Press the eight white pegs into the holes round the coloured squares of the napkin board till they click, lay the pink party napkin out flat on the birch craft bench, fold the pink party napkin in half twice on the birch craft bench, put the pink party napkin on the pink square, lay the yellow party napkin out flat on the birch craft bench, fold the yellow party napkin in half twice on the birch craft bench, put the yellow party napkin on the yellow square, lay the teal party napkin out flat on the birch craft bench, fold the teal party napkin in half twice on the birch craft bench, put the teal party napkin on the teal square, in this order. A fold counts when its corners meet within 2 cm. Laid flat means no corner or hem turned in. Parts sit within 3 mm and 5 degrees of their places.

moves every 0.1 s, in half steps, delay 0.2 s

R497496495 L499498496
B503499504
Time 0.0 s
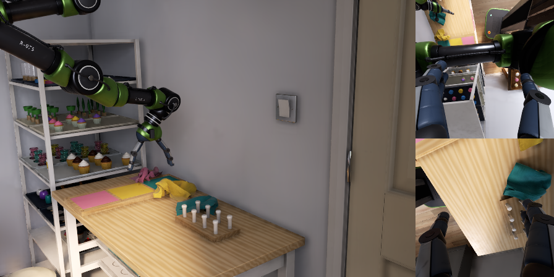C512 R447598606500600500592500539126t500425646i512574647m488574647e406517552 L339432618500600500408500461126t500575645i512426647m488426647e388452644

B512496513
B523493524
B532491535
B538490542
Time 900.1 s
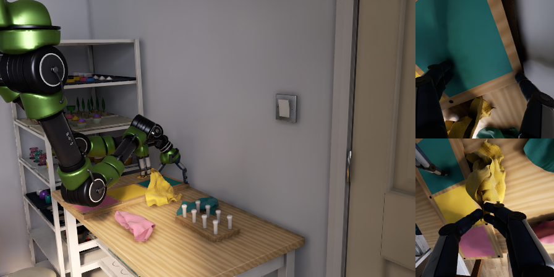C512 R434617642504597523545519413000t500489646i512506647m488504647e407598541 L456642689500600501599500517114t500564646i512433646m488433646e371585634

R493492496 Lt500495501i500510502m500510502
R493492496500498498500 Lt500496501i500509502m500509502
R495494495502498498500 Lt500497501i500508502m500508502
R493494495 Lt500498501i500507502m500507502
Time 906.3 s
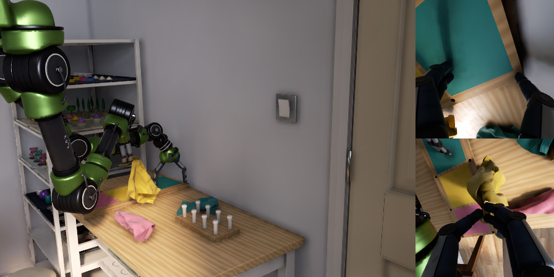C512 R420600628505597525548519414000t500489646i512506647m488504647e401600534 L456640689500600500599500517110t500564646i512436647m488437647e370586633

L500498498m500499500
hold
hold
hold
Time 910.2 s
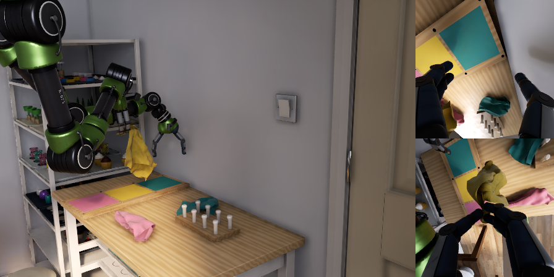C512 R420570628505597525548519414000t500489646i512506647m488504647e401570534 L456608689500600500599500517111t500565646i512437647m488436647e370556633

R518502461498504498500 L489496502500502500500t500489500i500512500m500512500
R529504436496506497500 L483494505500504500500t500489500i500512500m500512500
R536504421493506496500 L476494506502506500500t500489500i500512500m500512500
R542504412493508495500 L474492507502508500500t500489500i500512500m500512500
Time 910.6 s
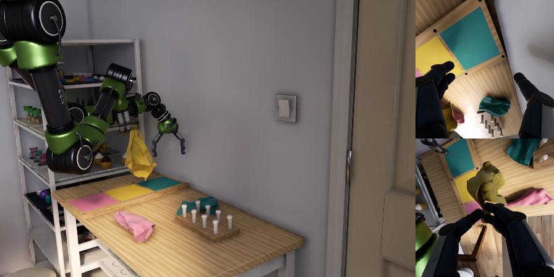C512 R421570626506597524547519414000t500489646i512506647m488504647e401571532 L455608689500600500599500516103t500561646i512441647m488441647e369556633

R544504413493508495500 L474494509500508500500t500489500i500512500m500512500
R544506413493510495500 L474494509500508500500t500489500i500512500m500512500
R544508411491510496500 L476494509500506500500t500489500i500511500m500512500
R546508411491510496500 L474492509500506500500t500490500i500505500m500505500
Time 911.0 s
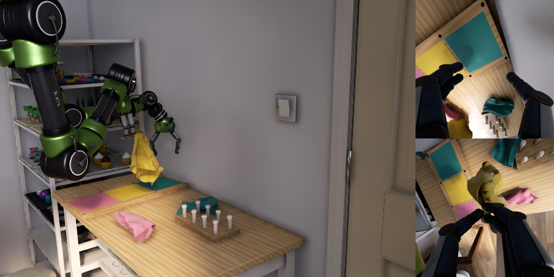C512 R428571613509597521544515412000t500489646i512506647m488504647e400572524 L451608691500600500599500512074t500547646i512456647m488455647e367557633

R548506412493510496500 L474494509500506500500t500495500i500505500m500505500
R550506412495512497500 L472494507500508500500t500497499m500503500
R552504412496518499500 L474494507500508500500t500489497i500510498m500510498
R554504415498520500500 L474494509500508500500t500495499i500503499m500503499
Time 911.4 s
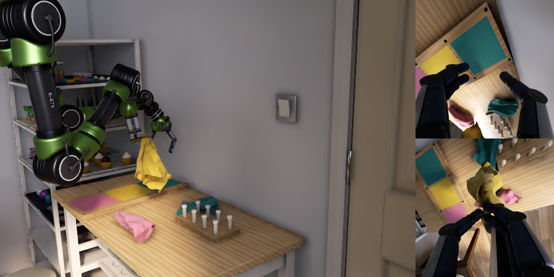C512 R436573598512598516539510409000t500489646i512506647m488504647e397573517 L447607692500600500600500509054t500535646i512465647m488465647e365558633

R555502417500522502500 L474494509500506500500t500501500i500499500m500499500
R559502418502524502500 L474494509500506500500
R561504418502524502500 L474492509500506500500t500504501
R561504418500524500500 L474492509500506500500
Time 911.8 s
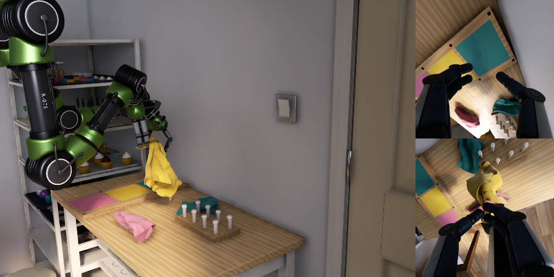C512 R446573584513598514529509405000t500489646i512506647m488504647e394573512 L443606694500600500600500504043t500530644i512470646m488470646e363559634

R561502420500524500500 L474492509500508500500
R560500422500524500500 L472492509500508500500
R562498423502524502500 L472494509500506500500
R562500423502522502500 L474494509500506500500
